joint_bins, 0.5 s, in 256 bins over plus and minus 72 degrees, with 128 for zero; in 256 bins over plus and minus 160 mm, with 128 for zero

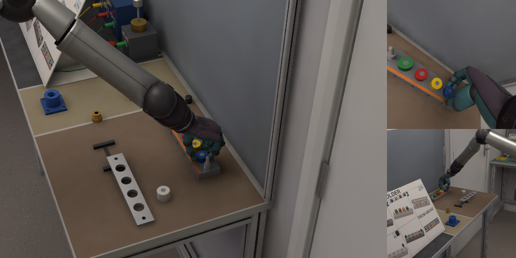R joints -9 70 -29 66 -98 -26 111, 747 -41 38, 0 0 -100, 99 10 0, 24, tips 15 25 124, 24 64 125, 6 65 125, -10 43 56, -22 42 51. Torso joints 779. Base. Camera 391 -1077 1021, 24 73 -64, 95 -30 1

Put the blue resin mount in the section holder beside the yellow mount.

125 117 124 137 123 124 131 157 128 113 129 128 144 128 128 145 128 128 126 132 128 127 132 128 128 128 128
